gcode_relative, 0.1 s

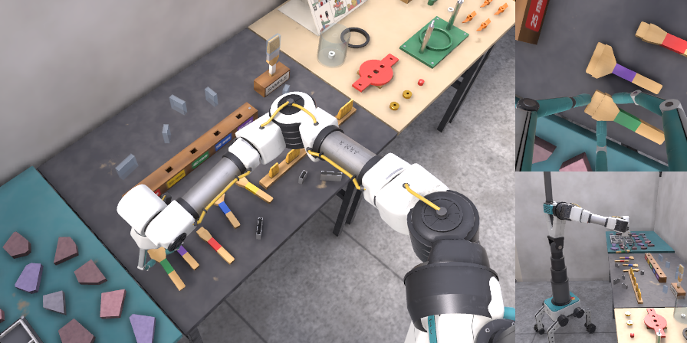R 602 -286 61, 9 -9 -99, -68 72 -13, 34, tips 0 -22 199, 21 12 199, -21 13 199. Base. Camera 307 160 1188, 5 -53 -84, -100 -10 0

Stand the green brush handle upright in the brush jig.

G91 G1 X-2.1 Y-22.5 Z8.9 A-4.0 B-4.4 C0.4 S19.4
